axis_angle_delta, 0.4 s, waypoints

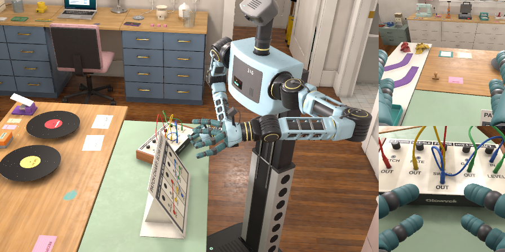R 179 -321 128, 47 -76 -45, -83 -55 5, 40, tips 19 -28 113, 19 28 112, -19 28 112, -19 -28 112. L 544 330 630, 88 -45 -15, -45 -89 0, 112, tips 19 66 131, 19 -66 131, -19 -66 131, -19 66 131. Base. Camera 1122 1247 1374, -43 -72 -54, -87 50 2

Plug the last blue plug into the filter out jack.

right position: -1.8 3.0 2.9; rotation: 0.58 -0.58 -0.57 3.5; gripper: 4.0; thumb: 0.0 0.0 0.0; index: 0.0 0.1 0.1; middle: 0.0 0.0 0.0; ring: 0.0 0.0 -0.1
left position: 0.0 0.1 0.0
base: 0.0 0.0 0.0
